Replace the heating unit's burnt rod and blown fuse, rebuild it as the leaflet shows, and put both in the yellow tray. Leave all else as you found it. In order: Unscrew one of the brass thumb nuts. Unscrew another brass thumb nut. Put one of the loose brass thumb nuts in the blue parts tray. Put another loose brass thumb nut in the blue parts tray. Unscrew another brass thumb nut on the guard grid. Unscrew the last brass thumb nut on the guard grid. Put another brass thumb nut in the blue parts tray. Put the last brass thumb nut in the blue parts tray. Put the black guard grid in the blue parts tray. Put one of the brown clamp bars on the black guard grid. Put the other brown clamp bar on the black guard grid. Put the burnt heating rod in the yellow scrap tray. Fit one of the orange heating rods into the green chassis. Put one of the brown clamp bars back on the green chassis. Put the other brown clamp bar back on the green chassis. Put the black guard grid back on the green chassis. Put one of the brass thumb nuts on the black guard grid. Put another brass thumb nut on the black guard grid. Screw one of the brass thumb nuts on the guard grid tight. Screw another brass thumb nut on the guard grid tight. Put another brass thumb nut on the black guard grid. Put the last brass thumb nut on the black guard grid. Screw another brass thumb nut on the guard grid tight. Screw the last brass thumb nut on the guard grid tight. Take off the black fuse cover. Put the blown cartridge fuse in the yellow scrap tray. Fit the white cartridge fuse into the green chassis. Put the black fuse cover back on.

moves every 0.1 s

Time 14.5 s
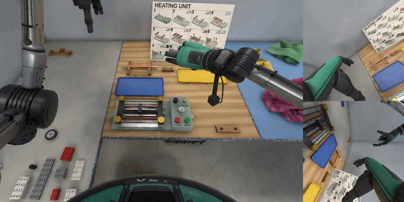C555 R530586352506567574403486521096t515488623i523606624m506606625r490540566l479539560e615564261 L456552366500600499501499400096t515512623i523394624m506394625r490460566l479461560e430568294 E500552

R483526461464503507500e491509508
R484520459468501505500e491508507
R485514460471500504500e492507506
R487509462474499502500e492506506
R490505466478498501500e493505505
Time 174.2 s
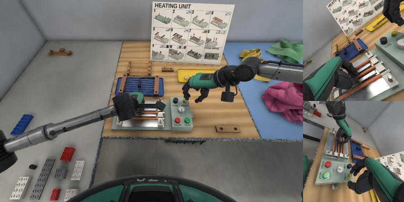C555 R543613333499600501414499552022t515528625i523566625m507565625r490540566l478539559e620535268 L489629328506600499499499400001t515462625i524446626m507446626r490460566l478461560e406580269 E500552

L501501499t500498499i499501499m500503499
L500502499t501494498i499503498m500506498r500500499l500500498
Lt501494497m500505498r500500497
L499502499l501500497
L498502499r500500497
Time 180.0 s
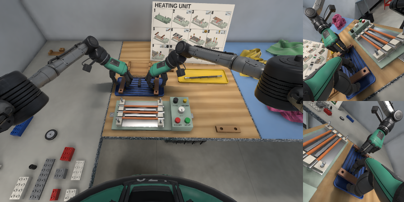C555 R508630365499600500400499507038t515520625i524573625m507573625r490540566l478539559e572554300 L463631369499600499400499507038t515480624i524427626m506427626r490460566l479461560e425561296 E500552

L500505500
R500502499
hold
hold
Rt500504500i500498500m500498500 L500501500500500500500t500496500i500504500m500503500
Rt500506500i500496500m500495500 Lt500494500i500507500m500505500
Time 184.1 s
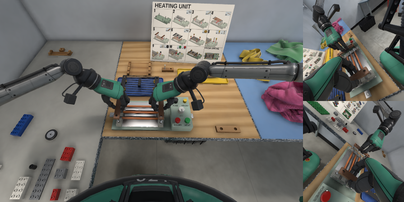C555 R512619325499600505400498503017t515532624i523564625m507564625r490542556l478542551e603540288 L466619326500600498400500498016t514469624i524438625m506438625r490457556l478458550e388559268 E500552

hold
L500500500
hold
hold
R500500499500499500500 L501501500
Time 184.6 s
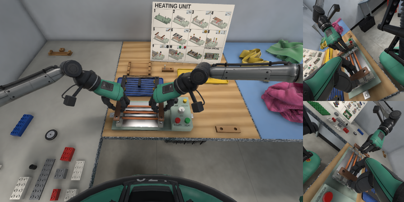C555 R512619324499600505400498503017t515532624i523564625m507564625r490542556l478542551e604540288 L466619325500600498400500498016t514469624i524438625m506438625r490457556l478458550e388559267 E500552

R500502499 L501503500
R500503500499499500500 L500505500
R500503500 L500504500
R500503500 L500503500
R500504500 L500503500
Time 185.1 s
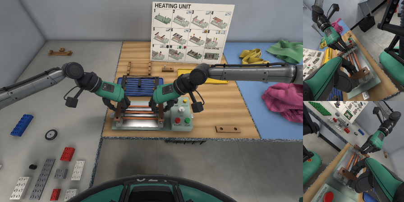C555 R512620324498600504400498501017t515532624i523564625m507564625r490542556l478542551e603541288 L467621325500600498400500498016t514469624i524438625m506438625r490457556l478458550e388560267 E500552

R500504499 L500503500
R500503499 L501503500
Rt501521493r500501500 L501502500
hold
hold
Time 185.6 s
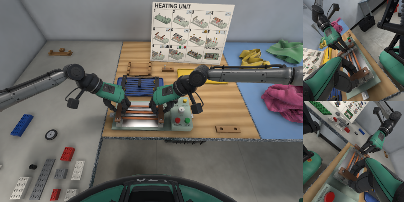C555 R512622324499600504400499501017t515532624i523564625m507564625r490543556l478542551e603542288 L467623325500600498400500498016t514469624i524438625m506438625r490457556l478458550e388561267 E500552

R500504500501500501500 L500503500
R500508500 L499507499
R500509500500501501500 L499509499
R499508499 L500508499
R499506500500500500500 L501506500i498513496m500508497
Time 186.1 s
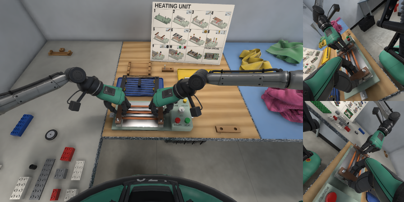C555 R512626324497600504400497502017t515532624i523564625m507564625r490543556l478542551e602544288 L466626325500600498400500498016t514469624i524438625m506438625r490457556l478458550e389562267 E500552

R499504500 L501504500
R498502500 L501502500
R498501499 L502501499
R498501499
hold
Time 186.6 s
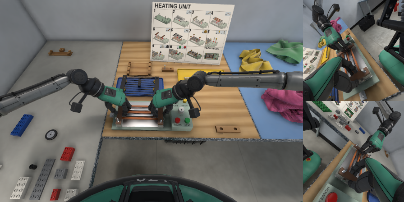C555 R511627324498600504400498502017t515531625i523563625m507563625r490543556l478542551e602545288 L467628325500600498400500498016t514470625i523439626m506438625r490457556l478458550e389563267 E500552

R499501500 L501500500
Rt501522492i499492497m499491496
hold
hold
Rt500511497i500496499m500495498 L501500499t502489497i499506498m500504499
Rt501500500i500500501m501500500 Lt500499500i500500501m500501500
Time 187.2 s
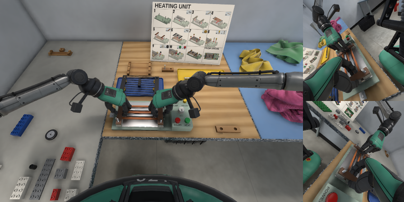C555 R511628324498600504400498502018t515530625i524563625m506563625r490543556l478542551e602545288 L467628325500600498400500498017t514471625i523439626m506438625r490457556l478458550e389563267 E500552

Rt500499500i500501500m500501500 Lt500501500i500499500m500499500
Rt500499500i500502500m500502500 Lt500501500i500498500m500498500
Rt500499500i500502500m500502500 Lt500501499i500498499m500497499
Rt500498500i500503500m500503500 Lt500502500i500497500m500497500
Rt500492499i500508500m500508500r500498503l501498502 Lt501507500i500491500m500491501r500502504l500501503
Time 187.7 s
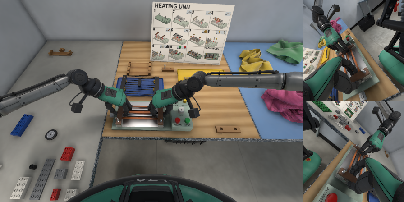C555 R511627324497600504400497502023t515527625i523566625m506566625r490543556l478542551e601545288 L467628325500600498400500498023t514474625i523436625m506435624r490457556l478458550e389563267 E500552

Rt500491499i500506500m500506500r500497504l500499503 Lt501506500i500491500m500493501
Rt500495499r500498507l501498505 Lt501504500r500502507l501502506
Rt500499500i500501500m500501500l500500504 Lt500500499i500498500r500500504l500501503
Rr500500504l500500502 Lt500499500r500500504
Rl500500502 Ll500500502
Rt500501500r500500502 Lr500500502
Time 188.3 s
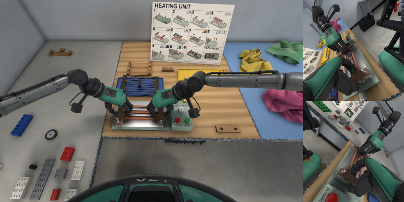C555 R511627324497600504400497502036t515521624i524572625m506572625r490540564l478540557e601545288 L467628325500600498400500498036t515479625i523428626m506428625r490459564l478460557e389563267 E500552

Rr500500502 Lr500500502
R499494500l501500501 L500496501l500500502
R499485500 L500488501r500501501
R497478504501500500500l500500501e501487502 L499480501
R493474512502500500500l500499501 L496474502l501501501
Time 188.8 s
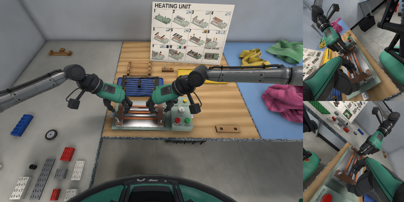C555 R510621326497600505400497502036t515521624i524572625m506572625r490540566l478540559e602542289 L467622326500600498400500498035t515479625i523428626m506428625r490460566l478460559e389561267 E500552

R486479523503501499500 L487476509500497500500
R480490536505502499500 L474485518500493500500
R475496544507502499500 L465493524500491500500e492489496
R475499544508502499500 L462494526501490500500
R474499544509502499500e467500517 L465493525501490501500
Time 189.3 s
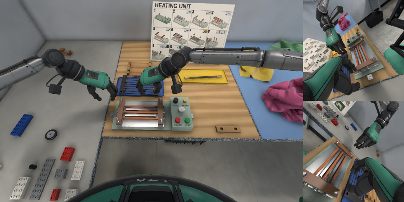C555 R498616346499599516400499505036t515521624i524572625m506572625r490540566l478539559e590541297 L451615336500600499401500484035t515479625i523428626m506428625r490460566l479461560e385555265 E500552

R473499544509502499500e463502516 L470495521501491501500
R474501544507502500500e461507513 L476497517501493501500
R478506541506501500500 L482498513500496500500
R484510534 L489498508500498500500
R491511524
